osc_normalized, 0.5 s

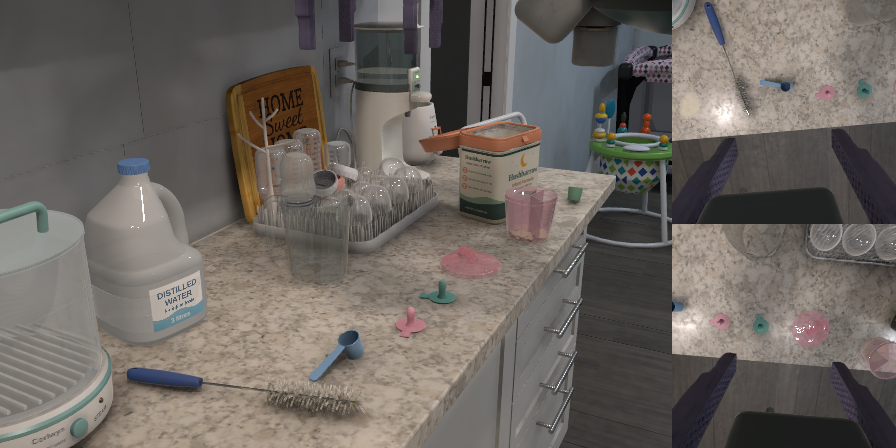R 382 -125 399, 0 0 -100, 0 -100 0, 80. L 373 173 439, 0 0 -100, 0 -100 0, 80. Camera -91 930 520, 49 -80 -34, -86 -51 -3

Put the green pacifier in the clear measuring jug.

[0.001, 0.002, -0.116, 0.000, 0.000, 0.000, -1.00, 0.001, 0.000, -0.116, 0.000, 0.000, 0.000, -1.00]
